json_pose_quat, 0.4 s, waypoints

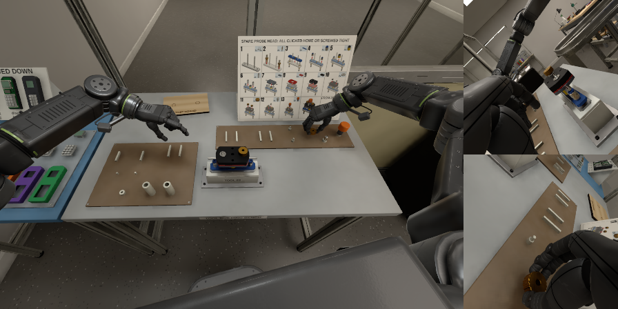R 526 -421 33, 0 0 -100, 26 97 0, 19, tips 13 24 104, 21 55 105, 6 55 106, -8 34 49, -17 32 45. L 518 60 133, -15 -40 -90, 32 84 -43, 46, tips 12 1 103, 13 -79 103, 5 -36 62, -8 -33 55, -18 -32 50. Base. Head -13 53. Camera 126 -18 535, 58 -13 -80, -23 -97 0
{"right": {"position": [0.526, -0.421, 0.033], "rotation": [0.001, 0.132, 0.991, -0.001], "gripper": 0.019, "thumb": [0.013, 0.024, 0.104], "index": [0.021, 0.055, 0.105], "middle": [0.006, 0.055, 0.106], "ring": [-0.008, 0.034, 0.049], "little": [-0.017, 0.032, 0.045]}, "left": {"position": [0.518, 0.060, 0.133], "rotation": [0.040, -0.176, -0.960, 0.216], "gripper": 0.046, "thumb": [0.012, 0.001, 0.103], "index": [0.013, -0.079, 0.103], "middle": [0.005, -0.036, 0.062], "ring": [-0.008, -0.033, 0.055], "little": [-0.018, -0.032, 0.050]}, "base": [0.000, 0.000, 0.000], "head": [-0.228, 0.931]}

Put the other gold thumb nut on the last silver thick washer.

{"right": {"position": [0.498, -0.319, 0.123], "rotation": [0.000, -0.118, 0.993, 0.000], "gripper": 0.004, "thumb": [0.015, 0.044, 0.097], "index": [0.019, 0.044, 0.102], "middle": [0.005, 0.044, 0.101], "ring": [-0.008, 0.034, 0.048]}, "left": {"thumb": [0.012, 0.001, 0.102], "ring": [-0.008, -0.033, 0.054]}, "head": [-0.227, 0.930]}
